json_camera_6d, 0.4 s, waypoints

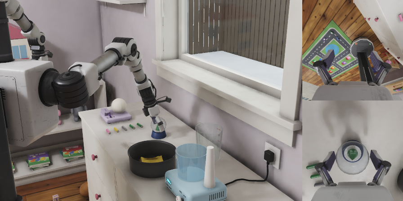R 41 135 1835, 32 86 40, 31 30 -90, 94. L -555 -97 1840, 3 94 33, 93 9 -35, 96. Camera 1640, -3 -94 -33
{"right": {"position": [0.041, 0.135, 1.835], "rotation": [0.895, -0.411, 0.171, 0.310, 0.301, -0.902], "gripper": 0.094}, "left": {"position": [-0.555, -0.097, 1.840], "rotation": [0.363, -0.315, 0.877, 0.931, 0.092, -0.353], "gripper": 0.096}}

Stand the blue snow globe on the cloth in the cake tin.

{"right": {"position": [0.041, 0.136, 1.836], "rotation": [0.894, -0.415, 0.171, 0.311, 0.299, -0.902], "gripper": 0.084}, "left": {"position": [-0.555, -0.097, 1.840], "rotation": [0.364, -0.316, 0.876, 0.931, 0.093, -0.353], "gripper": 0.096}}
